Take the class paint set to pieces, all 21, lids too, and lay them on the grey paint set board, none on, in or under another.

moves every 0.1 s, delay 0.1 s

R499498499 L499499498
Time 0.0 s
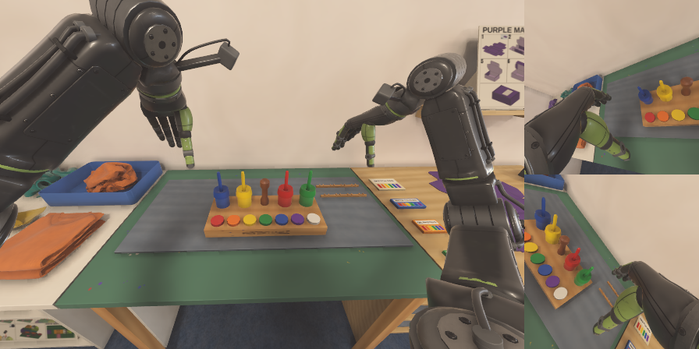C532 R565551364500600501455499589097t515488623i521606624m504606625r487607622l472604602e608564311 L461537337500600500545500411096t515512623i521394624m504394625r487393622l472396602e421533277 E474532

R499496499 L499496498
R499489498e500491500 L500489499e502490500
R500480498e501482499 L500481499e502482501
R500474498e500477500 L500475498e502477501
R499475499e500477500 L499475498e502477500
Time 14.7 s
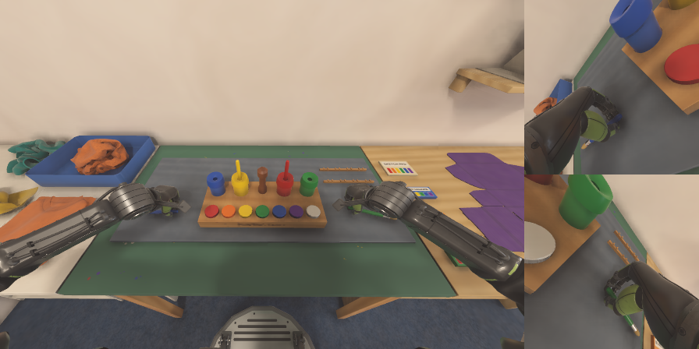C545 R579624337521598501498500600005t515537624i524556625m507557625r490542559l479540554e626587260 L425625334479598500502500400007t515464624i524442625m506442625r490458556l478458551e378579258 E500545

Rr500500499l500500499
R499499500t500502500
hold
Ri499498500l501500500
Ri500499500r500500501l501500501
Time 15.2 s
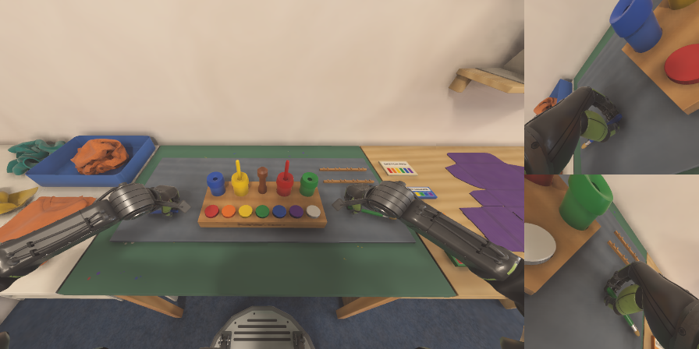C545 R579624337521598501498500600004t515538624i523556625m507557624r490542559l478541553e626587260 L425625334479598500502500400007t515464624i524442625m506442625r490458556l478458551e378579258 E500545

hold
Rt500501500m500499500 Lt500496499i500501500m500502500
R500498499t500501500m500501500r500500499l500500499 Lt500501500i500501500m500501500
R500493499500500503500t500498500i500503500m500502500 L500495499500500497500t500502500i500498500m500498500
R500485500500500509500t500496500i500505500m500505500 L501486499499500491500t500504500i500495500m500495500
R500475500500500516500t500489500i500511500m500510500r500500502l500500501 L501474499499500484500t500510500i500489500m500488500r500501502l500501501
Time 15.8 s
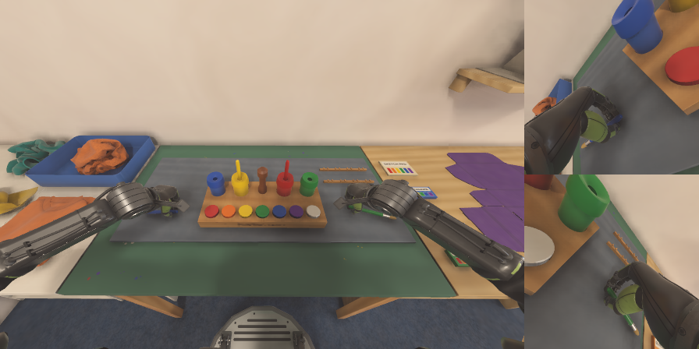C545 R579621337515599501498500600008t515536624i524558625m507559625r490542559l478540553e627585259 L425623334485599500502500400012t515467624i524440625m506440625r490458556l478458551e377577256 E500545

R500466499500500521500t500488500i500511500m500511500r500500503 L500465499500500479500m500490500r501503503l500500503
R499461499500500525500r500500504l500500502 L501460499500500475500t500506500m500494500r500501506l500501504
R497460500500500527500i500504501m500503501 L503459500500500472500r500501504l501503504
R493463503500500528500r500500502l500500502 L507461503500500472500r500500503l501502505
R488467506500500528500r500500502 L513466506500499472500r500500502
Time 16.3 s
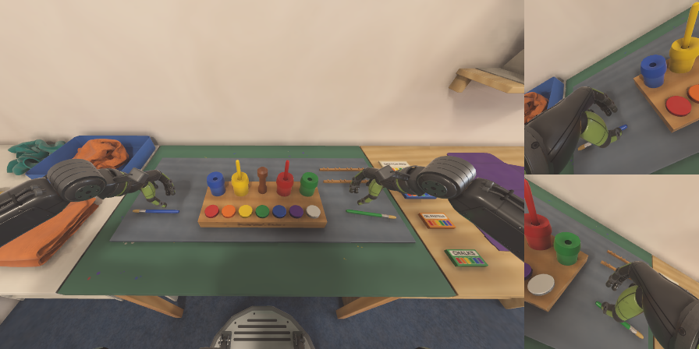C545 R575602337470595500498500600031t515524624i524570626m507570625r490542563l478540556e634573252 L429603335530595500501500400031t515476624i524431625m506430625r490460562l478461557e371563247 E500545

R481473509500500528500l500500502 L519473510500499472500r500500502
R474479511500501529500r500500502 L525480513500500471500r500500502l500500502
R469483514500501529500r500499501l500500502 L531484516500500471500r500500502
R465487516500500528500r500499501l501500501 L535488518499499472500r500500502
R463489517500500527500r500499501 L538490518499499472500e511529520
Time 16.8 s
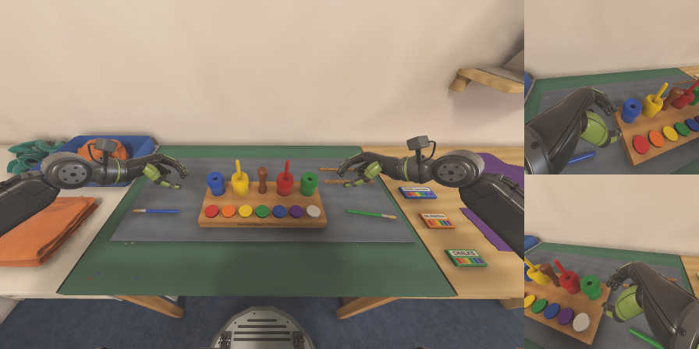C545 R559590344426567499498500600031t515524624i524570626m507570625r490541565l478540558e629583255 L445591342574567501502500400031t515476624i524431625m506430625r490460565l478461560e373570251 E500545

R462490516500500528500l501499501 L538490518500500472500l501500500
R461491515500501527500 L539491517501500474500
R460493513500501524500 L540494515501499476500
R460498510500500519500 L540499511500499481500
R463503506500500512500 L537504506500500488500
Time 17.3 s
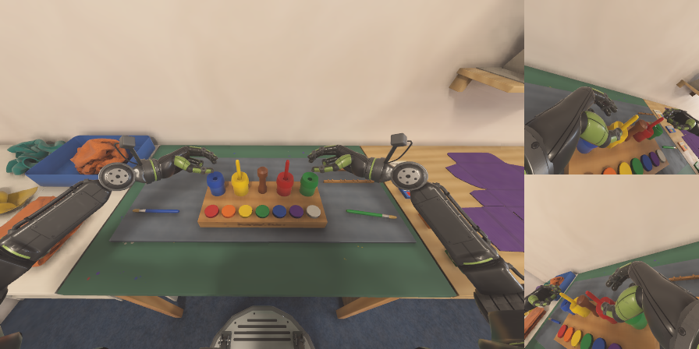C545 R536584351404528498498500600031t515524624i524570626m507570625r490540566l479539559e615601264 L467586351596527501502500400031t515476624i524431625m506430625r490460566l479461560e383587261 E500545

R468506502500501506500 L532506502500500494500
R476507499 L524506500
R485505498 L515504498
R494501499 L507502498
R498499499
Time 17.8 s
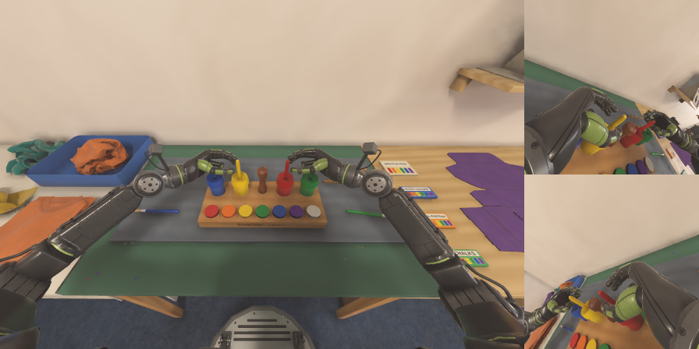C545 R525587352403523499499500600031t515524624i524570626m507570625r490540566l479539559e609606266 L478589352598522501501500400031t515476624i524431625m506430625r490460566l479461560e388592266 E500545

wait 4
R501500499
hold
R501499499
hold
hold
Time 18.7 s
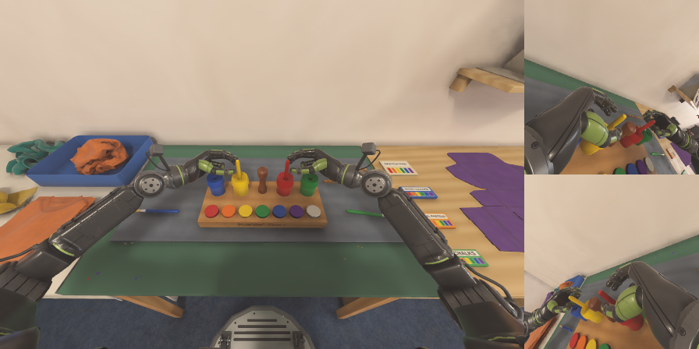C545 R525587352403523499499500600031t515524624i524570626m507570625r490540566l479539559e609606266 L478589352597522501502500400031t515476624i524431625m506430625r490460566l479461560e388592266 E500545

R495499499t500505501i500493500m500494500 L506499499t500494500i500506500m500506500
R491499499t500511501i500488500m500488500 L511499500t500488500i500512500m500512500
R493498499t500511500i500493500 L509499500t500491500i500509500m500509500
Rt500507499i500494499 L503499499t501495499i499502499m500502499r500500499l500500499
Rt501504499i500496499m499498499 Lt500497500i499502500m500503500r500499500
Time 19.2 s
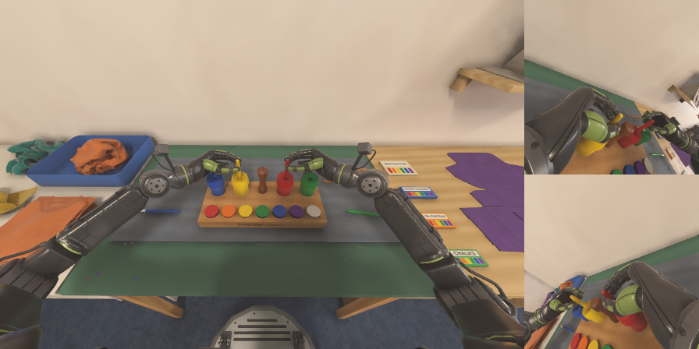C545 R523587352403523499499500600011t515534625i524560626m507559626r490540566l479539559e607607267 L481589353597522501501500400011t515466624i524440625m506440625r490460566l479461560e389593267 E500545

Rt501507498i499494499m499497498r500500497l500500498 Lt500498500i500503500m500502500
Lt501495498i500505499m500504499r500500498l500499498
Rt501508498m500497499r500500497l501500497 Lr500500497l501500497
Rr500500497 Lt501493498i499504499m500504499r500500497l501500497
Rr500500497l501501498 Lr500500497l500500498
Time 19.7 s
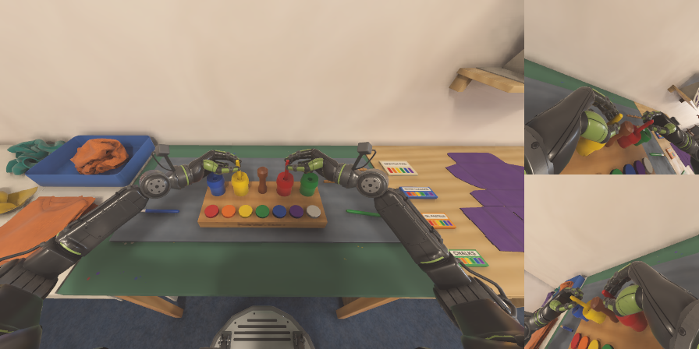C545 R523587352403523499499500600008t515535624i524558626m506558625r490540562l479539556e608607267 L481589353597522501502500400008t515465624i524442625m507441625r490459563l479461556e389593267 E500545

Rt501506498r500500497l500500498 Lr500500497l500500498
Rt500505498m500498499r500501498l500500498 Lr500500497l500500498
Rt500504499i500497499l500501499
Rl500501500 Lr500499498l500499498
R500498499t501508498i499496498m500497499 L501497499t501492498i499504499m499504498
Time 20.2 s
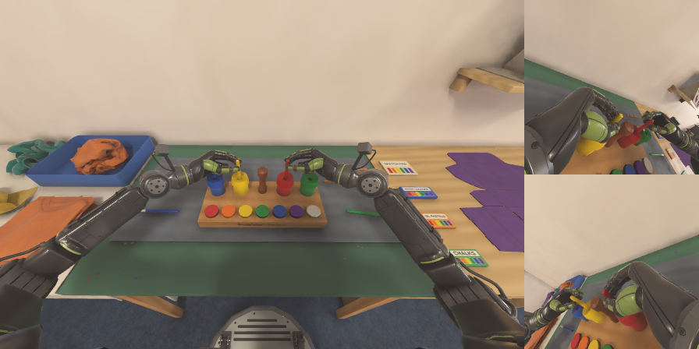C545 R523587352403523499499500600009t514534624i524557626m506558625r490541560l479540554e608607267 L481589353597522501502500400008t515465624i524442626m507442626r490460559l479460554e389593267 E500545

R500490499t501510497i499495498r500501499l500500499 L501489499t501491498m499505498r500499498
R500479499t501510497m500496499r500501498l500501498 L500479499i499505499l500499499e497490505
R500466499r500501498 L500467499i499505498r499499498l500499499e496485508
R500455499r499501498l500501498 L500457499t501491497l500499499e496483511
R501449500 L499449499r500499499
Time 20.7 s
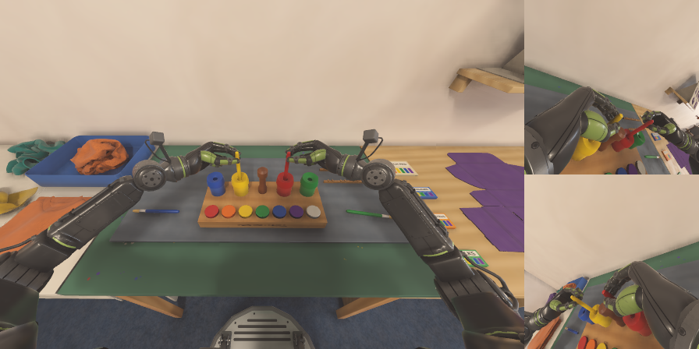C545 R523574351403523499499500600008t514535624i524557625m507558625r490542557l478542552e608602273 L482576353597522501502500400007t515465624i523443625m506442625r490458557l478459552e388587271 E500545

R503448498501500498500 L497449498500500502500
R512460493501500492500 L488461494500500508500
R522476488500499486500 L478476489501500514500
R528489485500499483500 L472490485501500517500
R529498484500500482500 L471500484500500519500
